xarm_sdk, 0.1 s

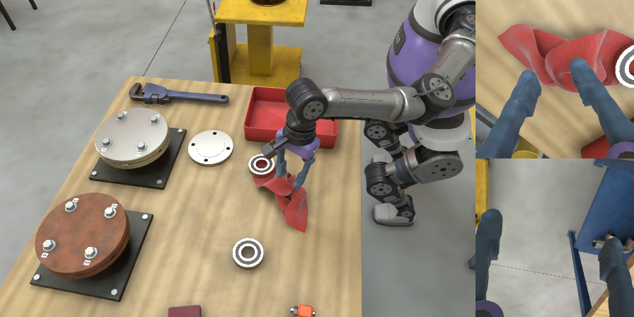R 445 6 201, 0 0 -100, 0 100 0, 100. L 480 738 105, 8 16 -98, 88 -48 0, 33. Camera 455 1271 809, 17 -62 -77, -98 -20 -6
right.set_servo_cartesian([445.0, 5.6, 200.6, 180.0, 0.0, 180.0])
right.set_gripper_position(850)
left.set_servo_cartesian([480.4, 737.5, 104.8, -179.9, -10.1, 61.5])
left.set_gripper_position(280)

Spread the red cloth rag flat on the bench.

right.set_servo_cartesian([445.1, 5.6, 200.5, 180.0, 0.0, 180.0])
left.set_servo_cartesian([478.5, 740.0, 71.8, -180.0, -8.9, 64.0])
